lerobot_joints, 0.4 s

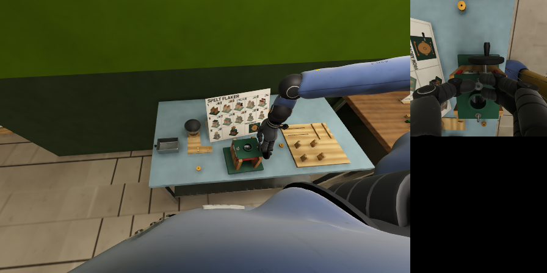R joints 98 69 -124 134 -68 -17 -22, 467 -397 177, 1 0 -100, -99 14 -1, 7, tips 0 -17 158, 15 9 159, -15 15 160. Torso joints 919. Base. Camera 123 -23 887, 53 -11 -84, -20 -98 0
{"j1.pos": 97.7, "j2.pos": 69.4, "j3.pos": -124.4, "j4.pos": 133.7, "j5.pos": -67.9, "j6.pos": -17.1, "j7.pos": -21.8, "grip.pos": 4, "thumb_x.pos": 0.0, "thumb_y.pos": -17.0, "thumb_z.pos": 158.4, "index_x.pos": 15.2, "index_y.pos": 9.0, "index_z.pos": 159.2, "middle_x.pos": -15.2, "middle_y.pos": 15.5, "middle_z.pos": 160.4, "t1.pos": 919.2, "forward.pos": 0.0, "left.pos": 0.0, "turn_left.pos": 0.0}

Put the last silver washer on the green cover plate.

{"j1.pos": 97.2, "j2.pos": 69.3, "j3.pos": -124.4, "j4.pos": 133.5, "j5.pos": -67.6, "j6.pos": -17.4, "j7.pos": -21.9, "grip.pos": 3, "thumb_x.pos": 0.0, "thumb_y.pos": -15.1, "thumb_z.pos": 157.4, "index_x.pos": 15.2, "index_y.pos": 8.9, "index_z.pos": 159.3, "middle_x.pos": -15.2, "middle_y.pos": 12.9, "middle_z.pos": 159.3, "t1.pos": 919.2, "forward.pos": 0.1, "left.pos": 0.0, "turn_left.pos": 0.0}
